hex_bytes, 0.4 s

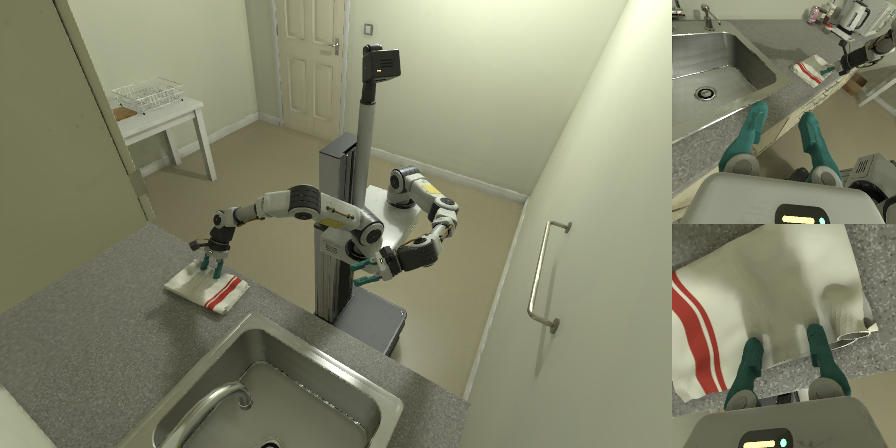R -406 907 789, -32 85 -42, -82 -3 57, 50. L 83 724 627, -93 35 -13, -16 -4 99, 36. Camera 1837, 2 65 76, 100 -3 0

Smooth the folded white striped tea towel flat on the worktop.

7FE8398048097FE80A0008028038067FF80080080F
